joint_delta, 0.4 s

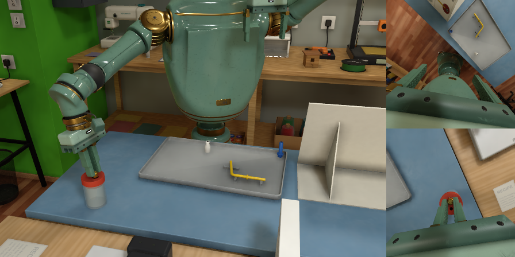R joints 56 52 -25 66 105 -120 -9, 544 -499 928, 13 14 -98, 73 -68 0, 14. L joints 134 24 -88 111 -92 115 -130, 343 59 1194, 0 0 -100, 0 -100 0, 110. Torso joints 314. Base. Camera 1391 -465 1421, -87 24 -43, 27 96 -1

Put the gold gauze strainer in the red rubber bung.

R491498502497490513489486 B500500500
